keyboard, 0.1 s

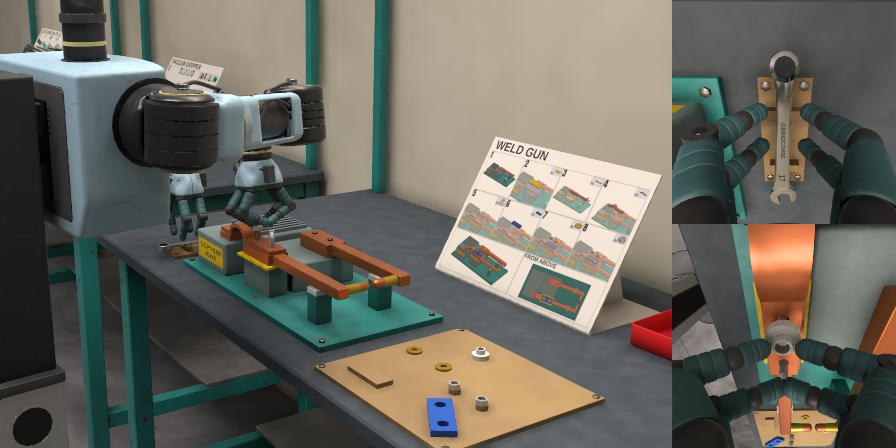R -132 495 1692, 9 99 -14, 84 0 54, 17, tips 19 -17 109, 19 16 108, -19 6 108, -19 -6 108. L -320 570 1946, 0 100 0, -54 0 84, 27, tips 19 22 131, 19 -22 131, -19 -22 131, -19 22 131. Base. Camera 611, 0 27 96, 100 -1 0

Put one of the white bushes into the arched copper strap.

R> f5 x15 index 0 1 1 middle 0 1 0
